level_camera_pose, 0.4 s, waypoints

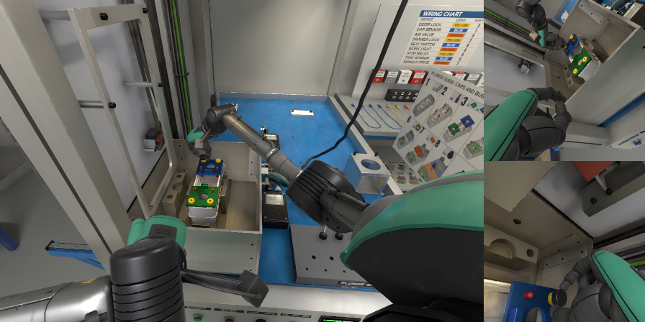R -130 455 637, 10 97 22, -90 -1 44, 12, tips 16 27 125, 15 65 125, 7 45 63, -10 42 56, -22 42 50. L -128 365 199, -35 93 7, 4 9 -100, 0, tips 33 -78 95, 29 -110 121, 5 -40 64, -10 -37 59, -22 -38 54. Base. Head -36 36. Camera 1437, 1 60 80, 100 -1 0
R467614409510597522410499544012t500500500i500500500m500500500r500500500l500500500 L468591300465593507504509400000t500500500i500500500m500500500r500500500l500500500 B500500500 E500500

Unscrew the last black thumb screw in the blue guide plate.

R468614409492600497458499591013i500501500l501499501 Li501501500r500500501
